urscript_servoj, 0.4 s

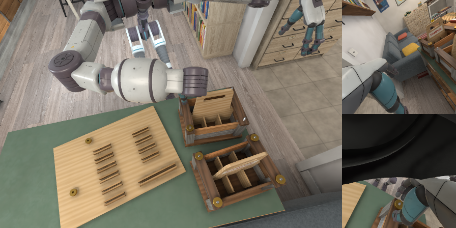R joints 129 24 -89 86 129 -101 -101, 669 3 910, 0 1 -100, -98 21 0, 40, tips 21 28 153, 34 88 155, 9 89 154. L joints 83 72 -13 110 72 -93 24, 679 498 1046, 0 1 -100, -100 -1 0, 119, tips 21 14 152, 30 -130 154, 6 -130 154. Torso joints 280. Camera 1088 -155 1523, -49 11 -86, 34 94 -7
servoj([2.2505, 0.4209, -1.5456, 1.5040, 2.2490, -1.7696, -1.7684]) # right
rq_move(168) # right
set_thumb([0.021, 0.028, 0.153]) # right
set_index([0.034, 0.088, 0.155]) # right
set_middle([0.009, 0.089, 0.154]) # right
servoj([1.4482, 1.2516, -0.2341, 1.9275, 1.2488, -1.6314, 0.4125]) # left
rq_move(0) # left
set_thumb([0.021, 0.014, 0.152]) # left
set_index([0.030, -0.130, 0.154]) # left
set_middle([0.006, -0.130, 0.154]) # left
set_torso([0.280])

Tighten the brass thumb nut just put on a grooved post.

servoj([2.2524, 0.4197, -1.5452, 1.5041, 2.2489, -1.7726, -1.7645]) # right
rq_move(181) # right
set_thumb([0.021, 0.032, 0.153]) # right
set_index([0.034, 0.083, 0.155]) # right
set_middle([0.009, 0.085, 0.154]) # right
